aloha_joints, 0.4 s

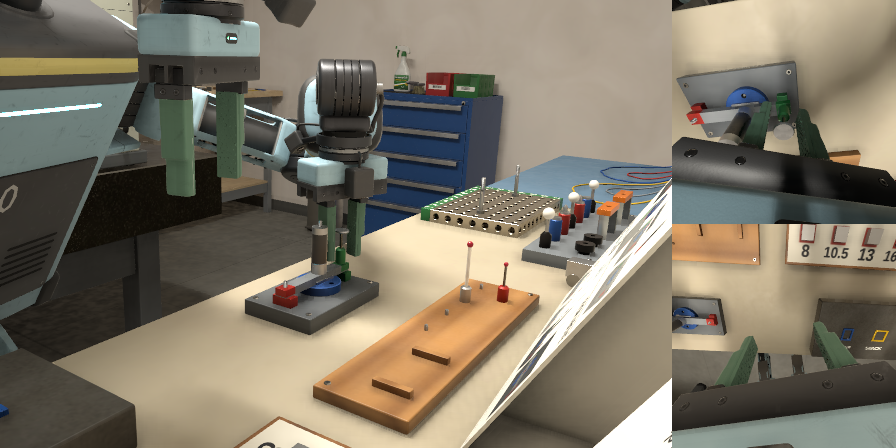R joints 137 34 -81 108 -70 103 -103, 440 -130 212, 0 0 -100, 0 -100 0, 70. L joints 94 34 -54 113 77 -116 32, 468 171 62, 1 0 -100, 60 80 1, 32. Torso joints 376. Camera 696 -588 310, -29 92 -26, 95 31 4
[1.639, 0.596, -0.943, 1.964, 1.338, -2.030, 0.553, 0.29, 2.394, 0.597, -1.414, 1.882, -1.217, 1.795, -1.792, 0.64, 0.376]

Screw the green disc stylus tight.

[1.640, 0.594, -0.945, 1.965, 1.339, -2.030, 0.555, 0.26, 2.394, 0.597, -1.414, 1.882, -1.217, 1.795, -1.792, 0.64, 0.376]
